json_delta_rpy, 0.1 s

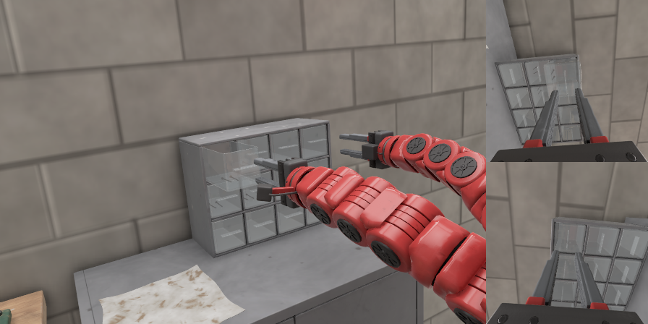R 764 -195 253, 100 0 0, 0 0 -100, 27. L 692 93 254, 100 0 0, 0 0 100, 29. Camera 29 454 443, 88 -43 -21, -46 -88 -10

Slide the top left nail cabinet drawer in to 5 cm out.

{"left": {"position": {"x": 2.6, "y": 0.5, "z": -0.4}}}
